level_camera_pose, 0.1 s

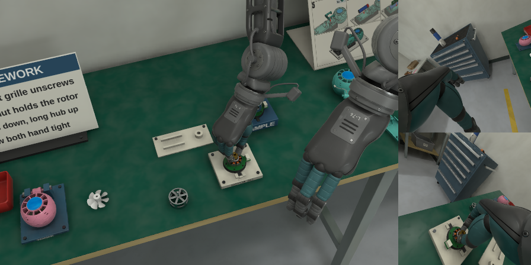R 39 781 591, -2 100 0, -69 -1 -72, 2, tips 16 33 124, 17 56 125, 6 45 62, -10 43 56. L 149 537 355, 0 100 0, 69 0 72, 96, tips 15 12 123, 21 -106 124, 4 -106 125, -13 -107 122. Base. Camera 829, -4 76 64, 100 5 0
R510695398498600500431499428002t500500500i500500500m500500500r500500500 L537634339500600500569500572096t500500500i500500500m500500500r500500500 B500500500

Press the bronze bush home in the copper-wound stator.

R510695398498600500431499428000t501511497i501489496
